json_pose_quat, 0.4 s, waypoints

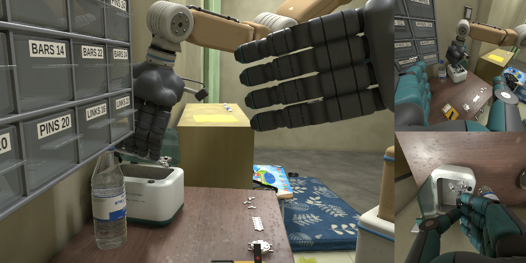R 701 -352 186, 16 -25 -96, 72 69 -6, 0, tips 0 -10 179, 43 12 183, 14 12 183, -14 11 183, -43 11 183. L 640 13 342, 6 -97 -24, -99 -9 10, 156, tips 0 97 180, 43 -93 183, 14 -93 183, -14 -93 183, -43 -93 183. Camera 1039 292 361, -60 -77 -20, -79 61 0
{"right": {"position": [0.701, -0.352, 0.186], "rotation": [0.121, 0.387, 0.910, -0.084], "gripper": 0.000, "thumb": [0.000, -0.010, 0.179], "index": [0.043, 0.012, 0.183], "middle": [0.014, 0.012, 0.183], "ring": [-0.014, 0.011, 0.183], "little": [-0.043, 0.011, 0.183]}, "left": {"position": [0.640, 0.013, 0.342], "rotation": [0.443, 0.603, -0.508, 0.427], "gripper": 0.156, "thumb": [0.000, 0.097, 0.180], "index": [0.043, -0.093, 0.183], "middle": [0.014, -0.093, 0.183], "ring": [-0.014, -0.093, 0.183], "little": [-0.043, -0.093, 0.183]}}

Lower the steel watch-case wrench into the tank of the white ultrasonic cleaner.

{"right": {"position": [0.709, -0.366, 0.182], "rotation": [0.124, 0.358, 0.920, -0.099], "thumb": [0.000, 0.012, 0.167], "index": [0.043, 0.002, 0.179], "middle": [0.014, 0.002, 0.179], "ring": [-0.014, 0.001, 0.179], "little": [-0.043, 0.001, 0.179]}, "left": {"rotation": [0.443, 0.602, -0.508, 0.427]}}
